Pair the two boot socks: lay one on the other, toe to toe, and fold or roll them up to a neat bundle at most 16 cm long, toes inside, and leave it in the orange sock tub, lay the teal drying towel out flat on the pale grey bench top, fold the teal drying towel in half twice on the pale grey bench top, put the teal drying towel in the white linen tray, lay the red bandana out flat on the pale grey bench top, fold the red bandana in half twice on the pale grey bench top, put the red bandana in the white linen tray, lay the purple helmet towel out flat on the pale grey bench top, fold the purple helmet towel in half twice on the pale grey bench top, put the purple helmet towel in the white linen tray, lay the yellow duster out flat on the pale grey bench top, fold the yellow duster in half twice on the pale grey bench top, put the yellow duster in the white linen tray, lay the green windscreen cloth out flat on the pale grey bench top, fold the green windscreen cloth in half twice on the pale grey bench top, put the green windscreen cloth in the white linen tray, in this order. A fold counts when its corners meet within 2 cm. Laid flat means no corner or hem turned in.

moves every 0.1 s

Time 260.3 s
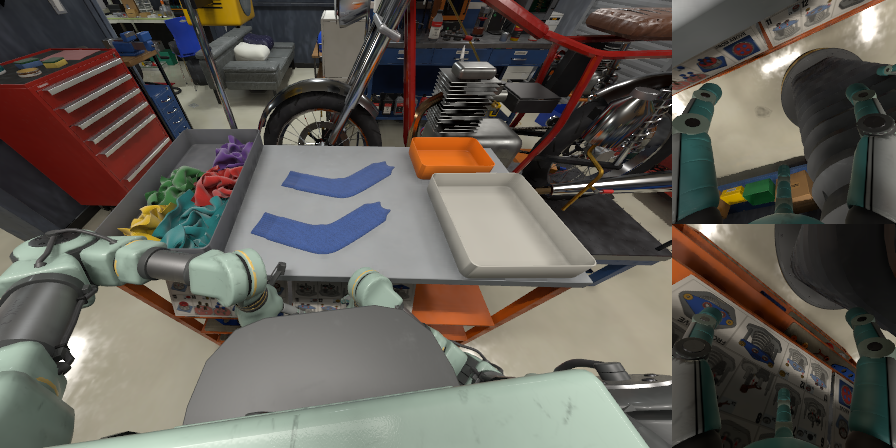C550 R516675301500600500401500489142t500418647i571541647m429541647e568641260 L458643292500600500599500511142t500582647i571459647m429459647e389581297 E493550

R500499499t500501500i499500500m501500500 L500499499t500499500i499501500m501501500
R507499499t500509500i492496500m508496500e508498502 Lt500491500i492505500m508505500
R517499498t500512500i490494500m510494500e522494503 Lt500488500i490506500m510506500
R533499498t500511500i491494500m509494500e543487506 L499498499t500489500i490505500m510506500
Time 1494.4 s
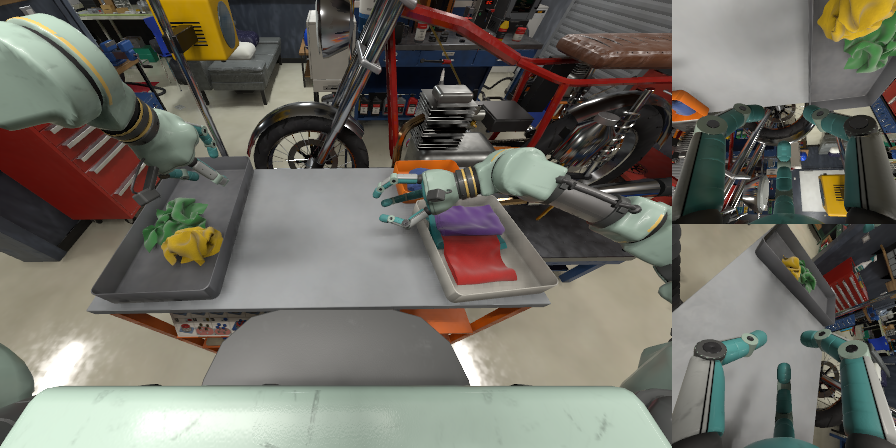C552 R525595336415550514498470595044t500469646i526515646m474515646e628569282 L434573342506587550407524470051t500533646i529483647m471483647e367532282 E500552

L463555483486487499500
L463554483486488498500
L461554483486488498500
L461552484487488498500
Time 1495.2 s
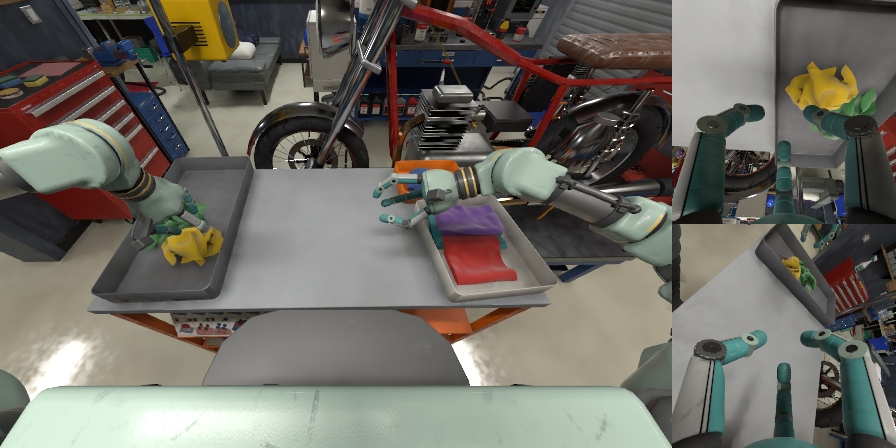C552 R525595336415550514498470595044t500469646i526515646m474515646e628569282 L412605332500597525418514444051t500533646i529483647m471483647e359546271 E500552

L499502498499499500500
hold
hold
hold
hold
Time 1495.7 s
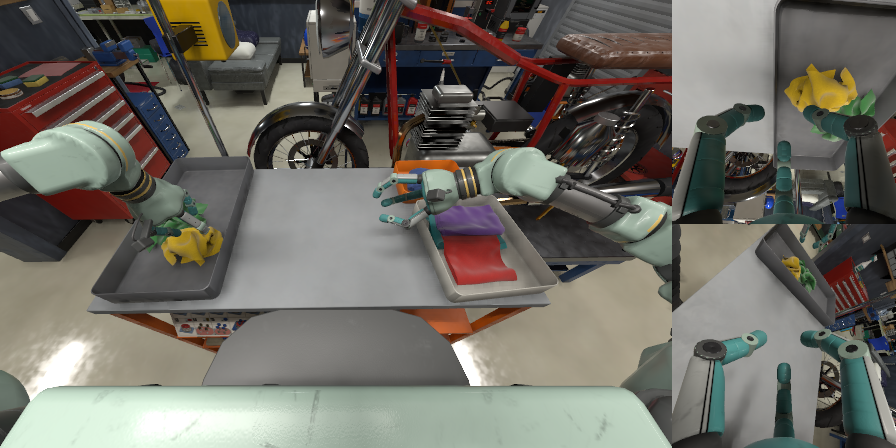C552 R525595336415550514498470595044t500469646i526515646m474515646e628569282 L412605332500597525419514443051t500533646i529483647m471483647e359547271 E500552

hold
L501498499
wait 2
L498502497501496499500
L494507495502492498500
L490514493503486496500
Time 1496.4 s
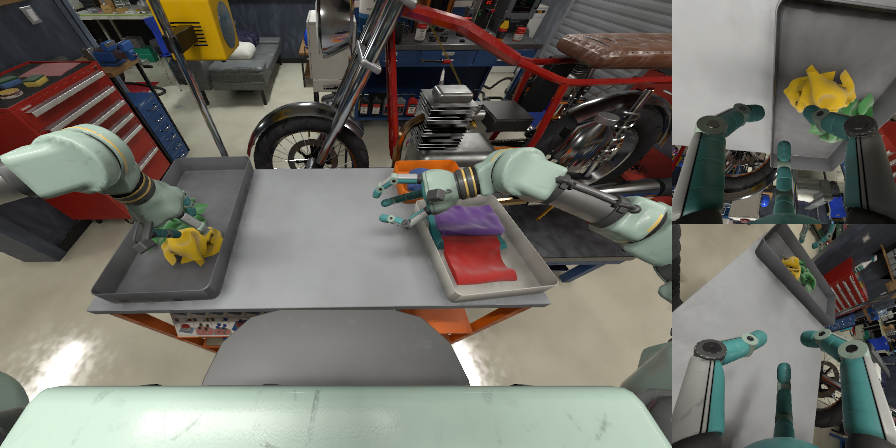C552 R525595336415550514498470595044t500469646i526515646m474515646e628569282 L411606331500597526422516439051t500533646i529483647m471483647e358547270 E500552

L487519491504482495500
L485522491505479495500
L485522492505477495500
L485522494505477495500
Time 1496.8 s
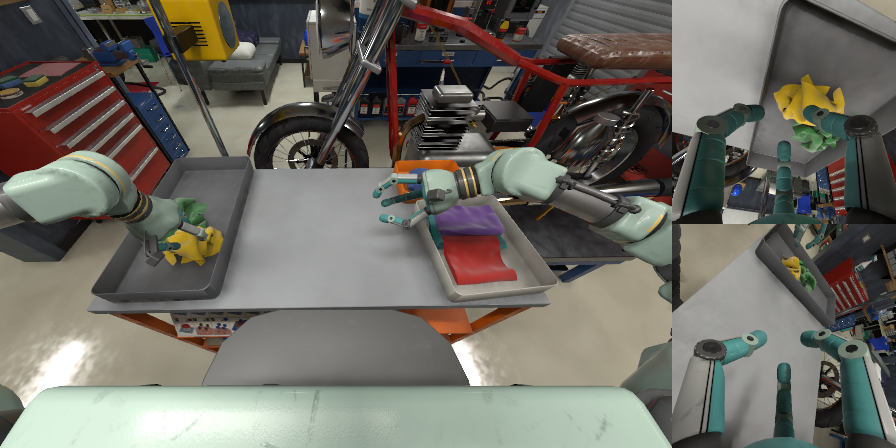C552 R525595336415550514498470595044t500469646i526515646m474515646e628569282 L406614329498595530439523424051t500533646i529483647m471483647e356550264 E500552

L486522495505477495500
L487522495506477495500
L487523495506477494500
L488523496506478494500
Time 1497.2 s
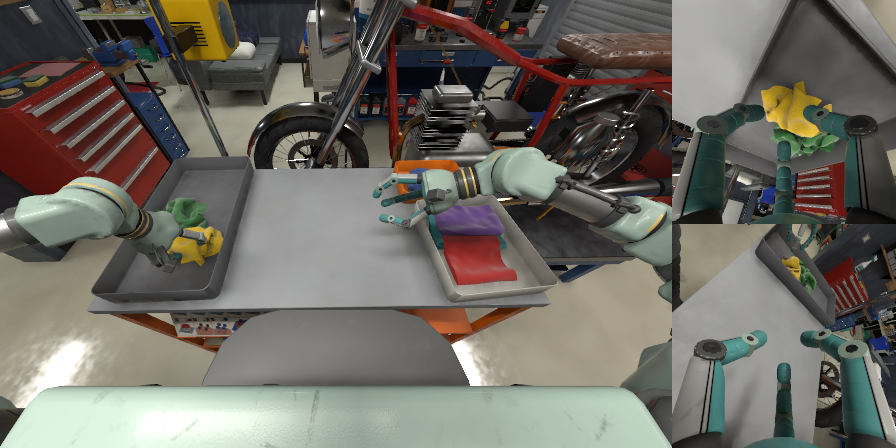C552 R525595336415550514498470595044t500469646i526515646m474515646e628569282 L401621328496594535462531413051t500534646i529483647m471483647e355553259 E500552

L489522498506478494500
L489521501507479493500
L489520505508479493500
L488520510509479492500
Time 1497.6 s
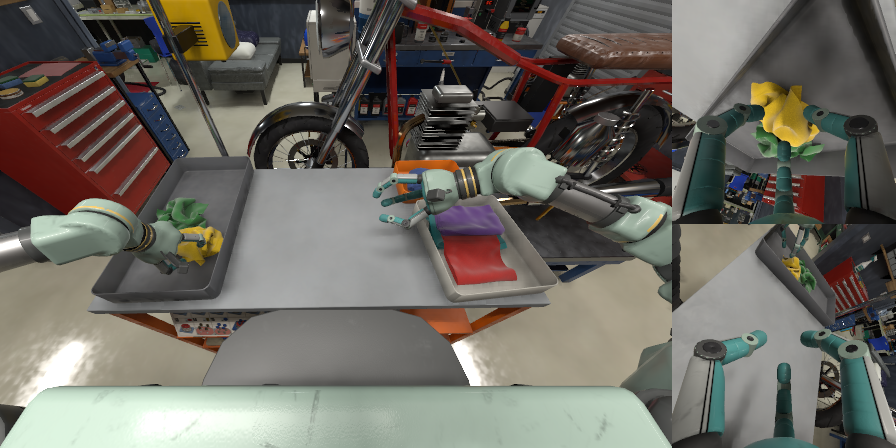C552 R525595337415550514498470595044t500469646i526515646m474515646e628569282 L397629329494591541487540409051t500534646i529483647m471483647e354556256 E500552

L488521515509479492500
L491523517509479492500
L494525516509480493500
L497525512506486495500
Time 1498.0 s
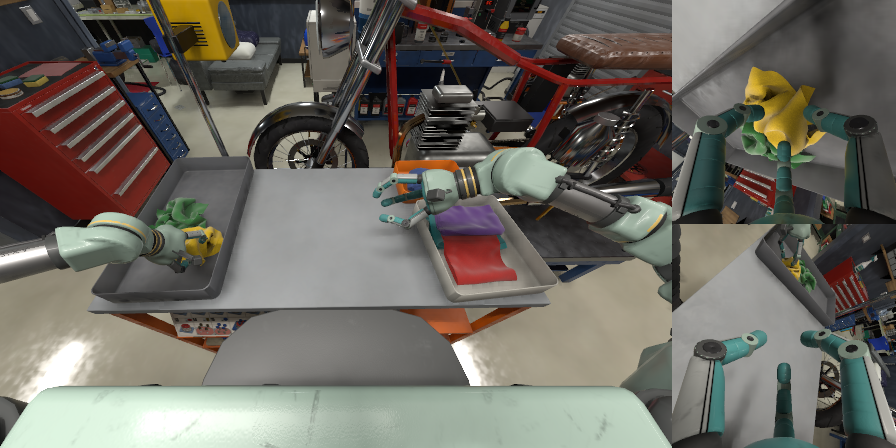C552 R525595337415550514498470595044t500469646i526515646m474515646e628569282 L394637335491587548512549413051t500534646i529483647m471483647e355559258 E500552

L498522508504492497500e505508514
L499514504e503503510
L500506501
hold
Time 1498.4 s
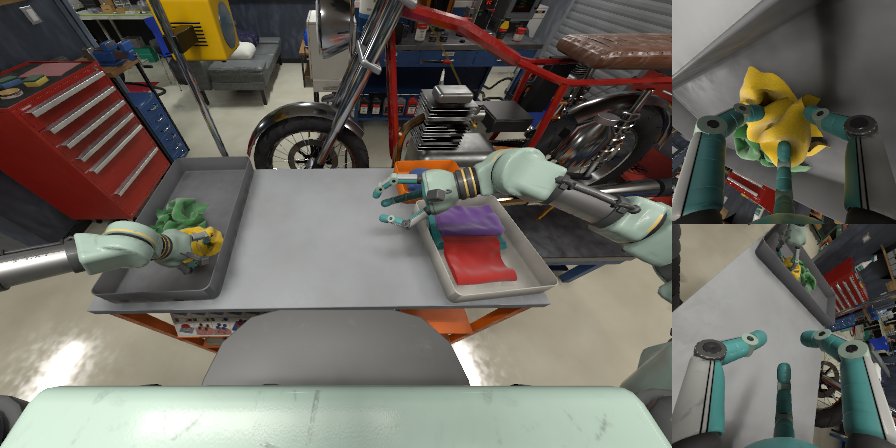C552 R525595336415550514498470595044t500469646i526515646m474515646e628569282 L394642336490586549516550415051t500534646i529483647m471483647e356560261 E500552

hold
hold
L501501499
L501503498
L501505498
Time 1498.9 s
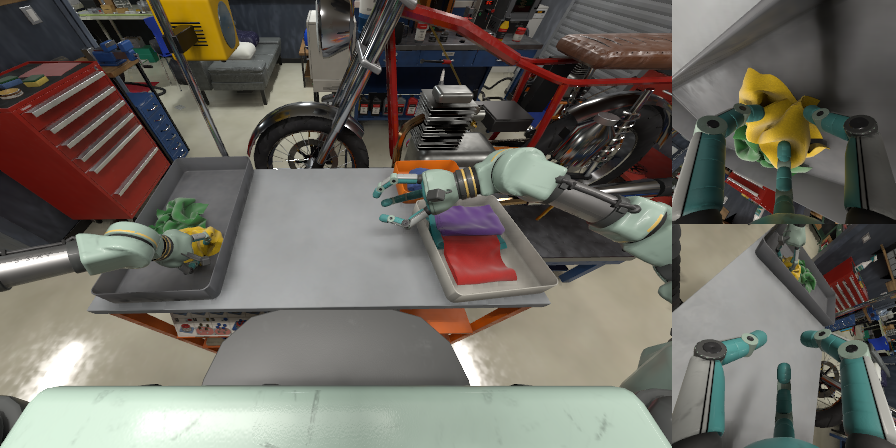C552 R525595336415550514498470595044t500469646i526515646m474515646e628569282 L394642336490586549516550415051t500534646i529483647m471483647e356561261 E500552

L501505497
hold
L501501498
hold
hold
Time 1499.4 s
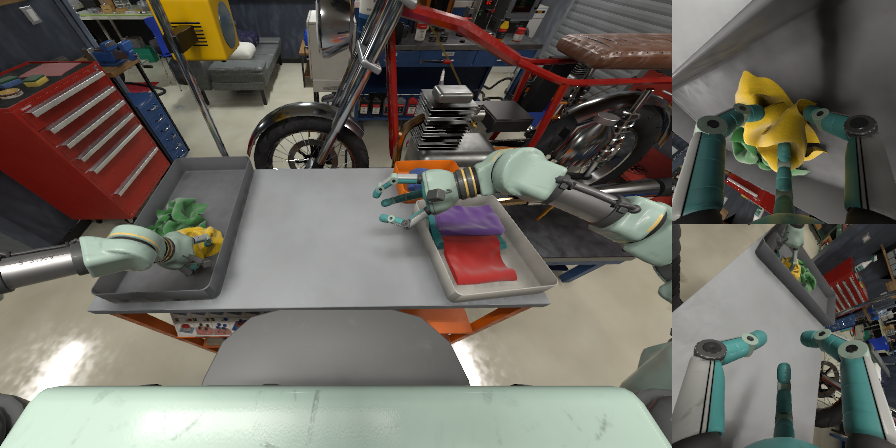C552 R525595336415550514498470595044t500469646i526515646m474515646e628569282 L394644336490586549516550415051t500533646i529483647m471483647e356561262 E500552

L500499496500501500500
L498499494499502500500
L497499490499503500500
L496499487498503500500
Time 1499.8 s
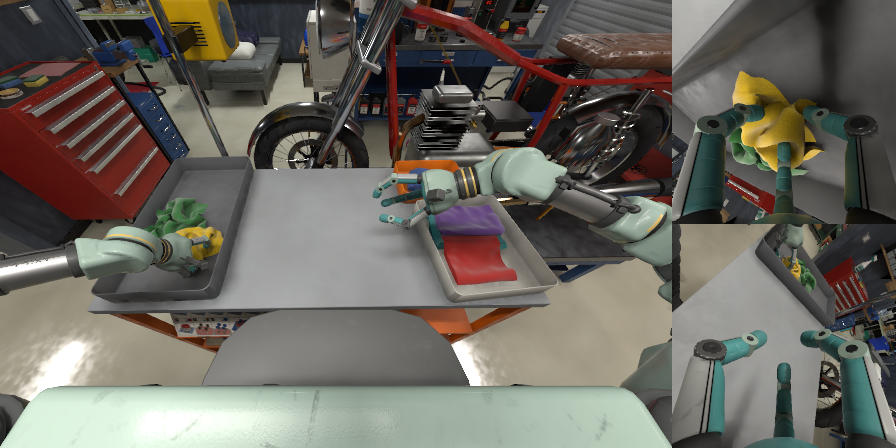C552 R525595336415550514498470595044t500469646i526515646m474515646e628569282 L393644334491587549514549414051t500533646i529483647m471483647e356561260 E500552

L496499485498504500500
L495499485498504500500
L494499486498505500500
L494499486498505500500
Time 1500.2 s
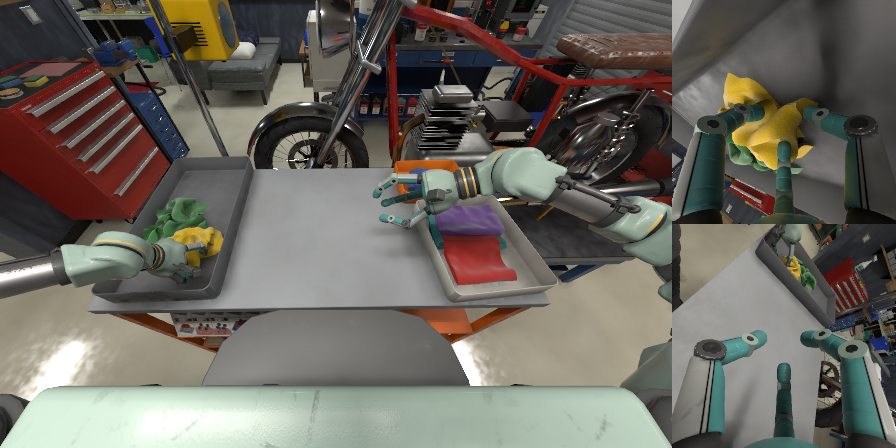C552 R525595336415550514498470595044t500469646i526515646m474515646e628569282 L392644330493588547510547413051t500533646i529483647m471483647e354560256 E500552

L493499486497505499500
L494499486497506499500
L492499487497506499500
L492499488497506500500
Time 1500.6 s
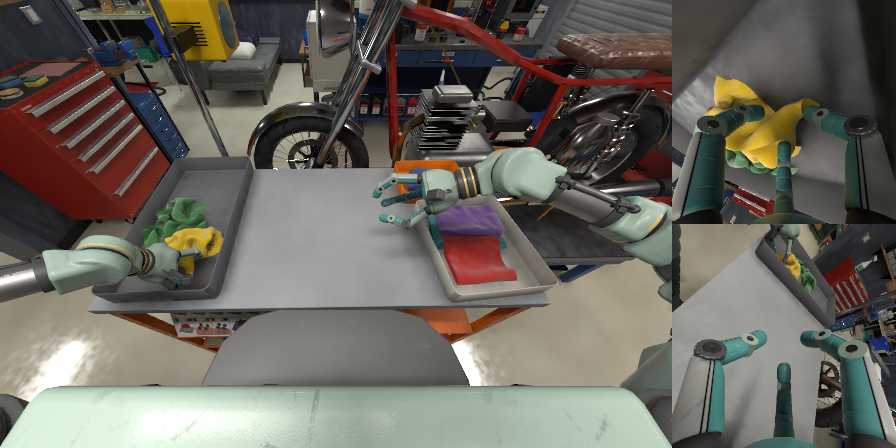C552 R525595337415550514498470595044t500469646i526515646m474515646e628569282 L389644326497590544505544411051t500533646i529483647m471483647e353558251 E500552

L492499490498505500500
L494499492
L497499495499502500500
hold
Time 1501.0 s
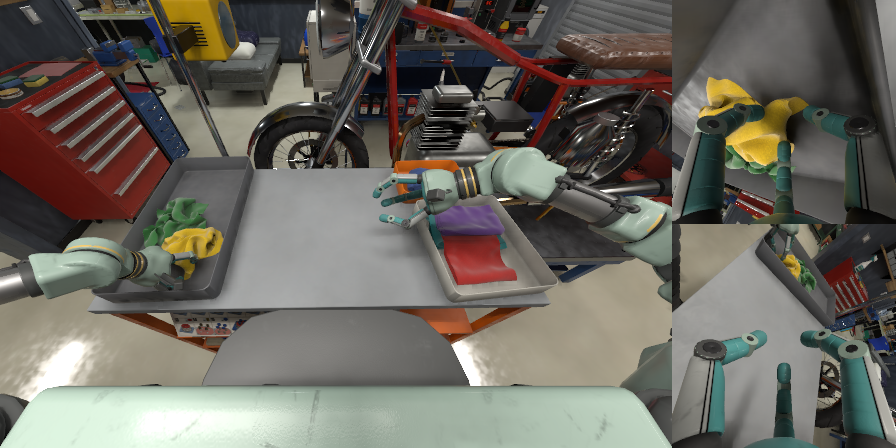C552 R525595337415550514498470595044t500469646i526515646m474515646e628569282 L388644323499590543501543410051t500533646i529483647m471483647e353557248 E500552

L500499498
hold
hold
L501495499
L501492499500499500500
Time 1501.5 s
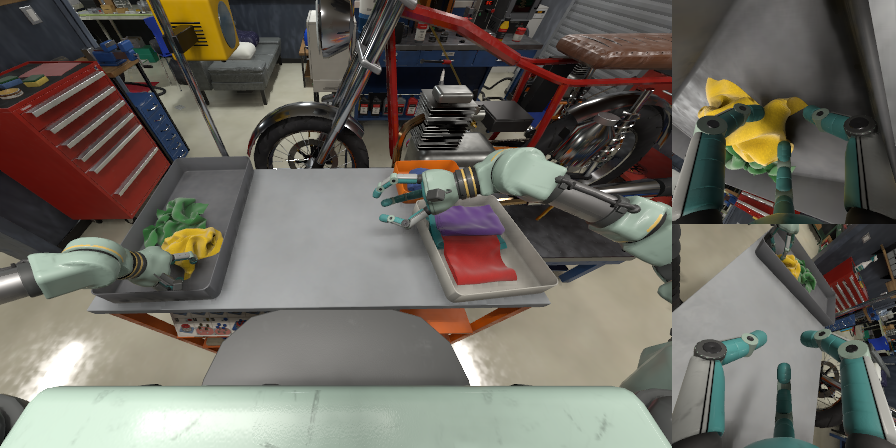C552 R525595337415550514498470595044t500469646i526515646m474515646e628569282 L388644323499591543501543409051t500533646i529483647m471483647e353557247 E500552

L501490499500497497500
L500490498500493494500
L500492498500489491500
L500494498500485488500
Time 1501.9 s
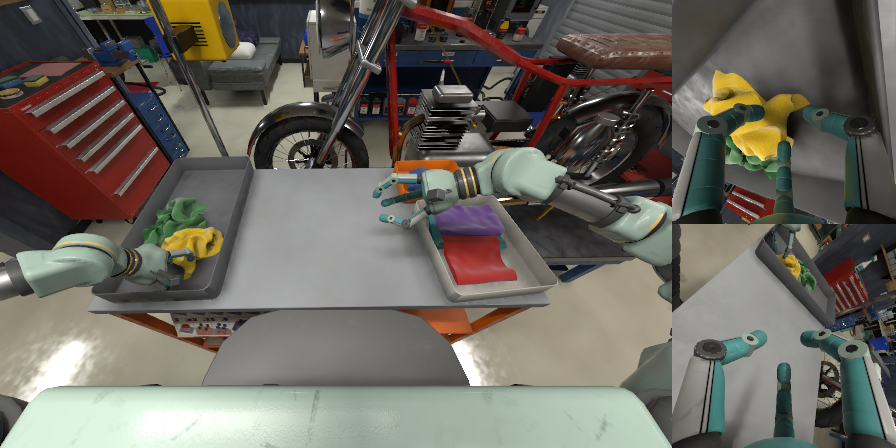C552 R525595337415550514498470595044t500469646i526515646m474515646e628569282 L388642323501591542509542410051t500533646i529483647m471483647e352557245 E500552

L501496498500484487500
L502497497500483486500
L502497497500483486500
L503497498500483486500
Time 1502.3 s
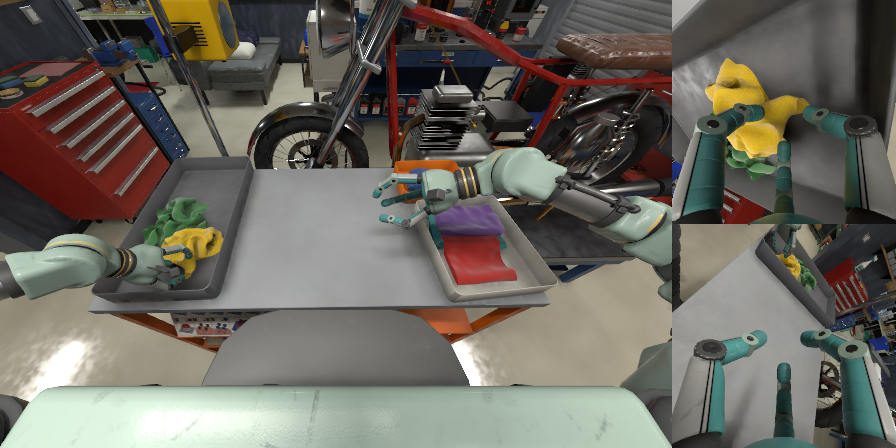C552 R525595337415550514498470595044t500469646i526515646m474515646e628569282 L388641323508590543534538414051t500533646i529483647m471483647e352556243 E500552

L503498498501483486500
L504498499501483487500
L504498499501483486500
L504498500500483487500
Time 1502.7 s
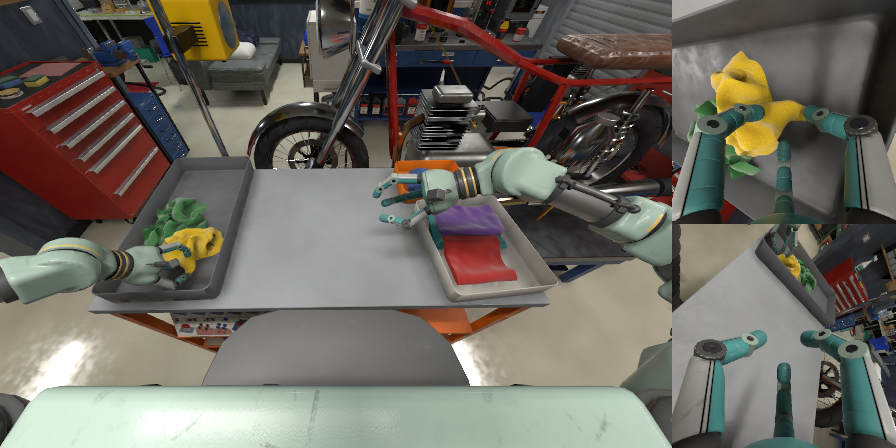C552 R525595337415550514498470595044t500469646i526515646m474515646e628569282 L389641323512588545553533422051t500533646i529483647m471483647e352556241 E500552

L503498500500486488500
L503498499500489491500
hold
hold
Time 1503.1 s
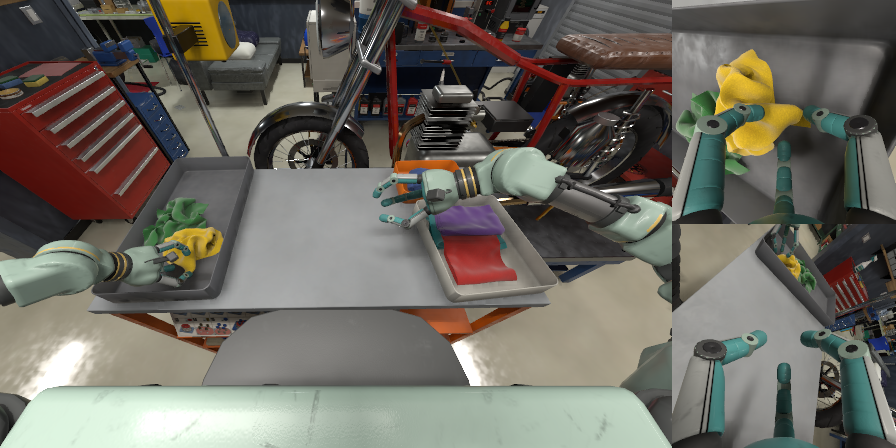C552 R525595337415550514498470595044t500469646i526515646m474515646e628569282 L390641323516587547567526430051t500533646i529483647m471483647e352555240 E500552

hold
hold
L501499502499499500500
L502501504497498501500
L504504508495496502500
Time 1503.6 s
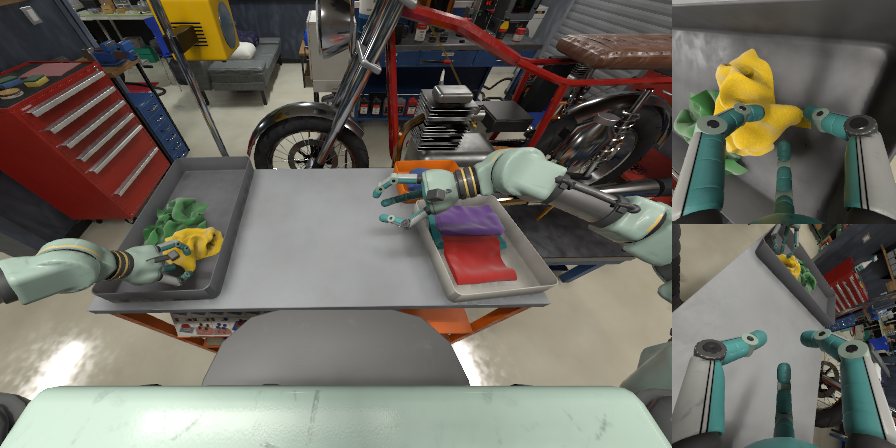C552 R525595337415550514498470595044t500469646i526515646m474515646e628569282 L390641323515588546568524431051t500533646i529483647m471483647e352556241 E500552

L505507510494495502500
L505509509494495502500
L504510506494496502500
L502510502
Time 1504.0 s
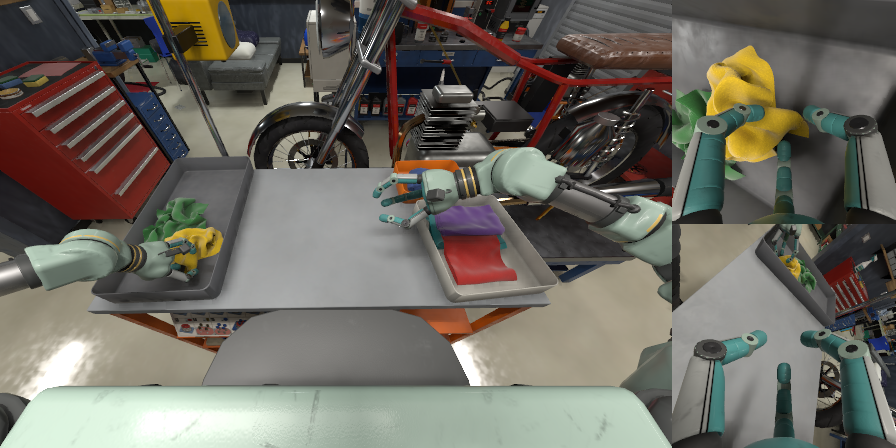C552 R525595337415550514498470595044t500469646i526515646m474515646e628569282 L391644326511591541571522433051t500533646i529483647m471483647e353558248 E500552

L502508500
L501505498
hold
L501500499
hold
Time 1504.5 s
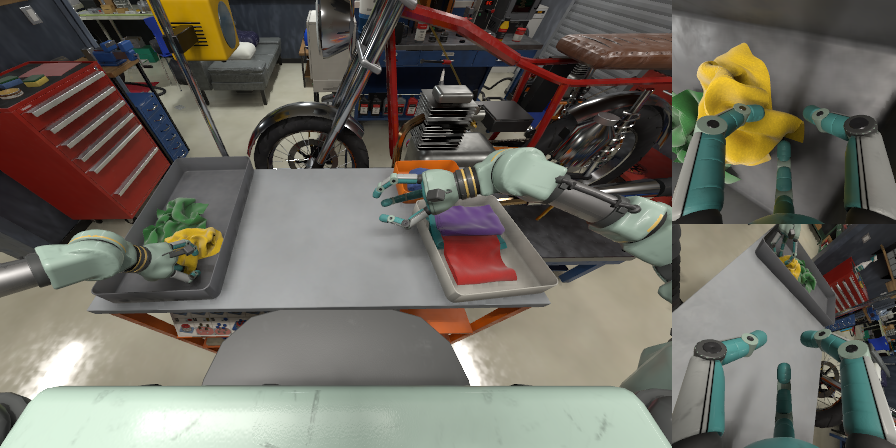C552 R525595337415550514498470595044t500469646i526515646m474515646e628569282 L392646326510591539571521433051t500533646i529483647m471483647e353558250 E500552

hold
L500499499t500496501i495503500m505503500
L500500498t500496500
L499500497t500495500
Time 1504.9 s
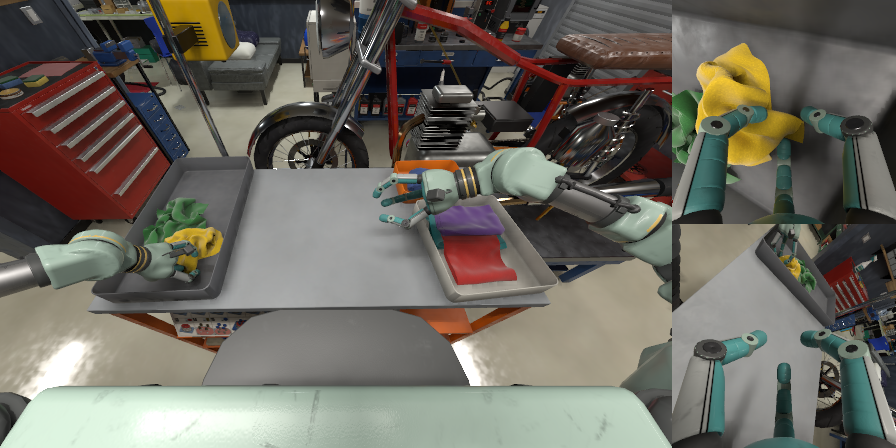C552 R525595337415550514498470595044t500469646i526515646m474515646e628569282 L392647326510591539571521433043t500530647i525485647m475485647e353558250 E500552

L499501496t500495500i495503500m505503500
L499501495t500495500i495503500m505503500
L500501495t500496500i495503500
L499501495t500496500i495503500m505503500
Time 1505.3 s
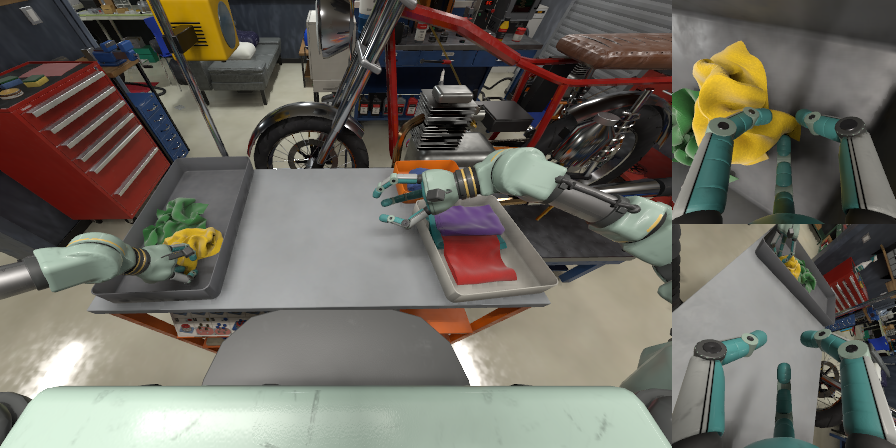C552 R525595337415550514498470595044t500469646i526515646m474515646e628569282 L391647325510591539571521433031t500523646i520488647m480488647e353558250 E500552

L499501495t500496501i495503500m505503500
Lt500496501i495503500
L499501496t500496501i495503500m505503500
L499501496t500495500i495503500m505503500
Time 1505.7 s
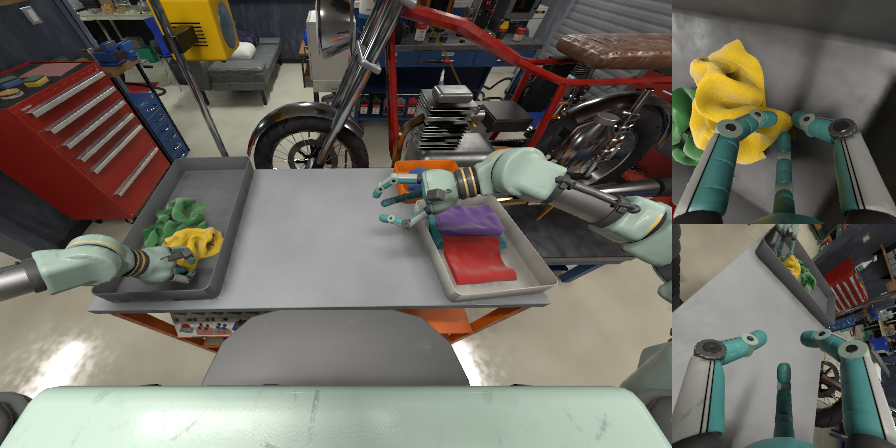C552 R525595337415550514498470595044t500469646i526515646m474515646e628569282 L391647324510591539571521433019t500517647i515492647m485491647e353558249 E500552

Lt500495500i495503500m505503500
Lt500495500i495503500m505503500
Lt500496500i494503499m505503499
Lt500495500i494503499m505504499
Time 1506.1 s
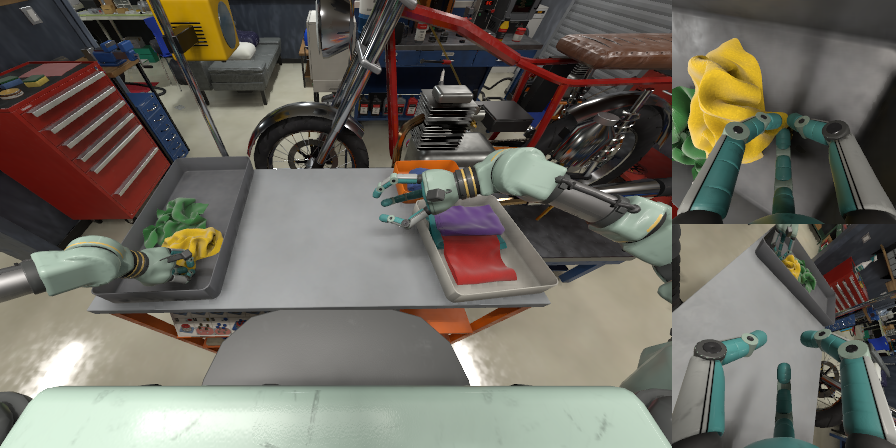C552 R525595337415550514498470595044t500469646i526515646m474515646e628569282 L391647323510591539571521433007t500512647i509495647m490493647e353558248 E500552

Lt500495500i494503499m505504499
Lt500495500i495503500m505503500
Lt500495500i495503500m505504500
Lt500494499i494504499m502502499
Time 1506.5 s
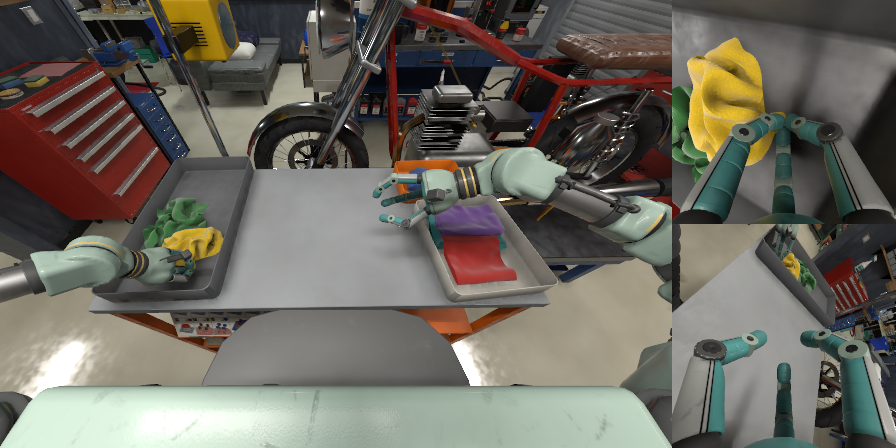C552 R525595337415550514498470595044t500469646i526515646m474515646e628569282 L391647323510591539571521433003t500509648i507496649m492494649e353558248 E500552

Lt500496498i494503497m505504497
L500501500t500489495i486507492m514509492
Lt500485492i479510486m521513487
Lt500483490i476512483m524514484
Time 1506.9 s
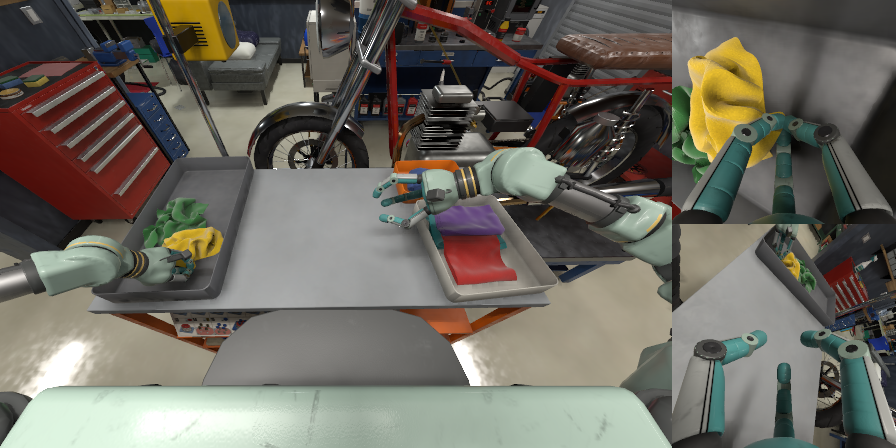C552 R525595337415550514498470595044t500469646i526515646m474515646e628569282 L391647324510591539571521433000t500506647i506498648m492495648e353558248 E500552

hold
hold
hold
hold
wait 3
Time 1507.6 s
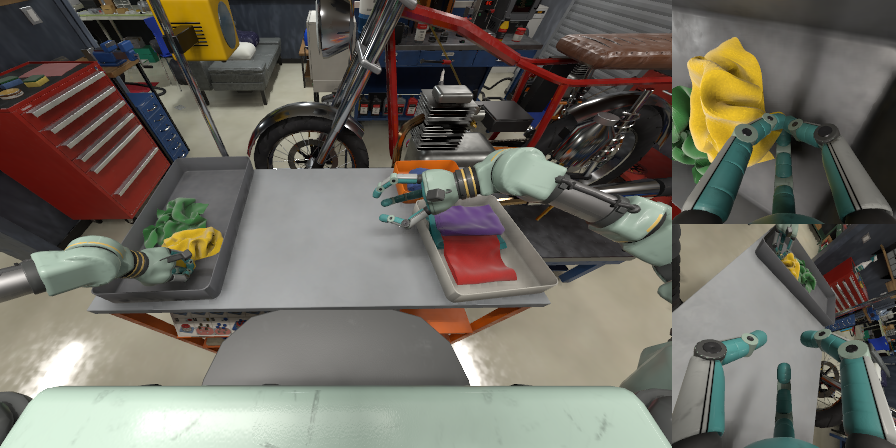C552 R525595337415550514498470595044t500469646i526515646m474515646e628569282 L391647324510591539571521433000t500505647i506499648m492495648e353558249 E500552

hold
hold
Lt500486492i478510485m521513485
Lm522513485
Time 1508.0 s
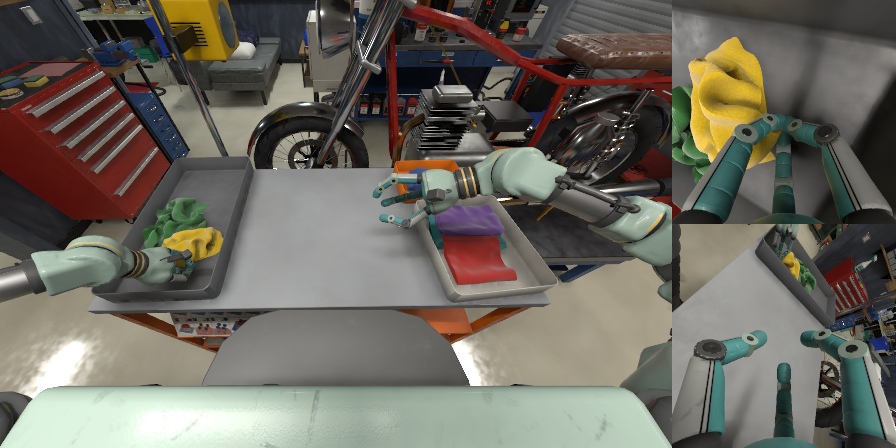C552 R525595337415550514498470595044t500469646i526515646m474515646e628569282 L391647324510591539571521433000t500504646i506499648m492495648e353558248 E500552

Lt500486492i477511484m523514484
hold
hold
L502499499
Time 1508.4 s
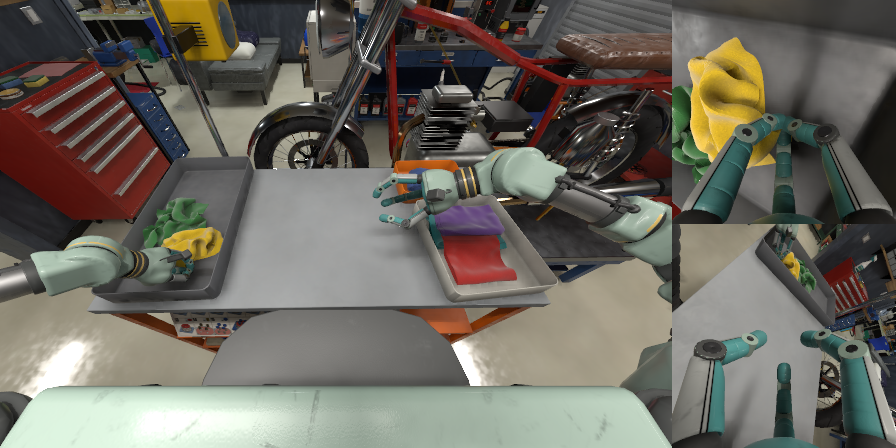C552 R525595337415550514498470595044t500469646i526515646m474515646e628569282 L391647324510591540571521433000t500505646i506499648m493495648e353558248 E500552

hold
hold
hold
hold
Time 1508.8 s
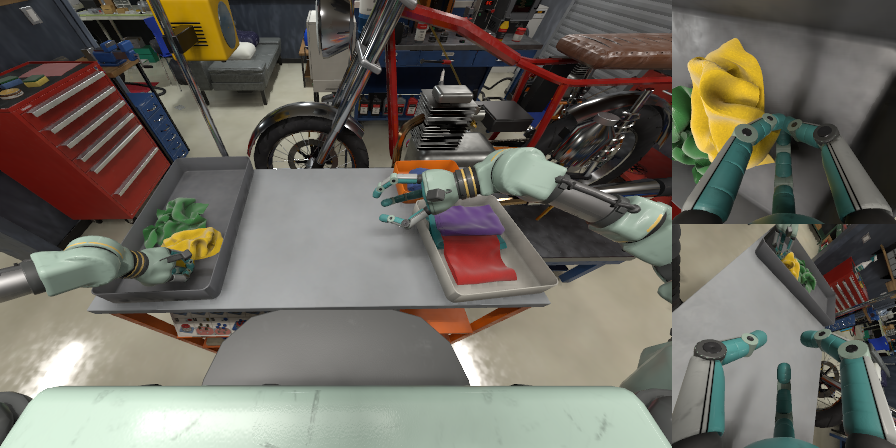C552 R525595337415550514498470595044t500469646i526515646m474515646e628569282 L391647323510591539571521433000t500504646i506499648m493495649e353558248 E500552

L500499500m523514483
hold
hold
hold
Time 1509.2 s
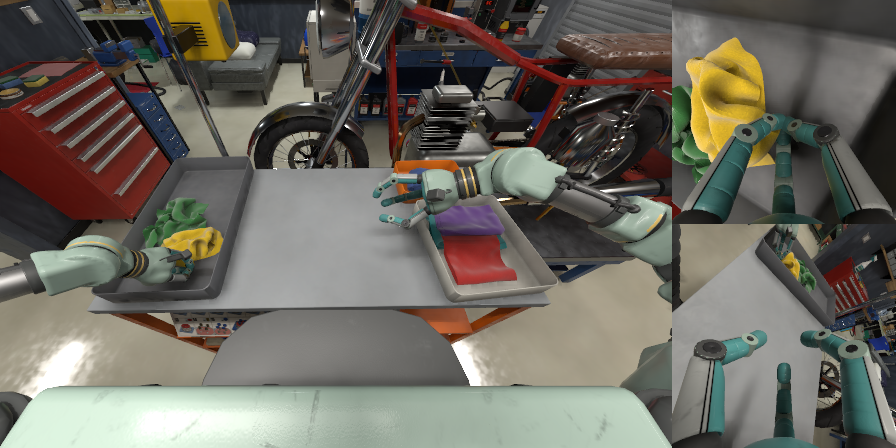C552 R525595337415550514498470595044t500469646i526515646m474515646e628569282 L391647323510591539571521433000t500504646i506499648m493495649e353558248 E500552

hold
hold
hold
hold
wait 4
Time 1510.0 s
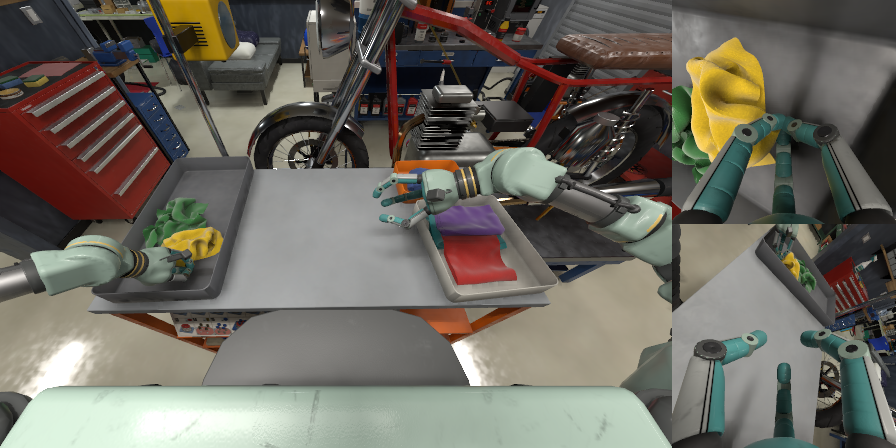C552 R525595337415550514498470595044t500469646i526515646m474515646e628569282 L391647324510591539571521433000t500504646i506499648m493495649e353558248 E500552

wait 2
L501497500
L501494501
L500491502t500488493i479510486m520512486
L500488503t500493496i485506491m515509491
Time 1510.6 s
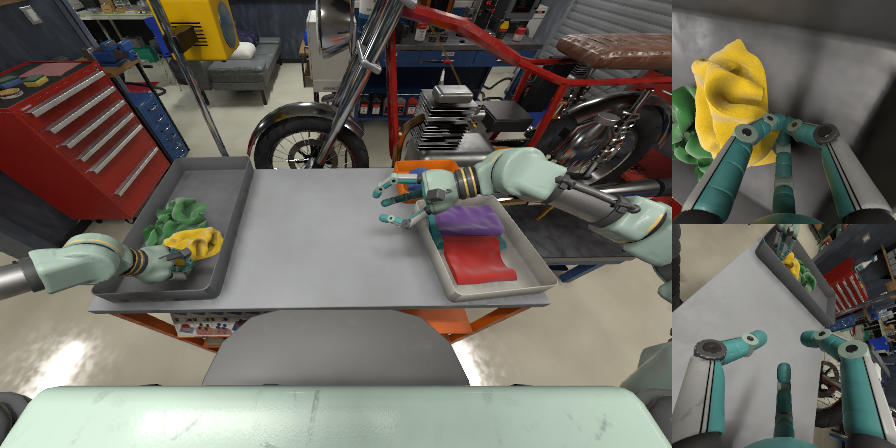C552 R525595337415550514498470595044t500469646i526515646m474515646e628569282 L391646324510591539571521433000t500504646i506499648m493495649e353558248 E500552

L500486503t500494497i487505492m513508492
L500485504
L500485504
L501486504
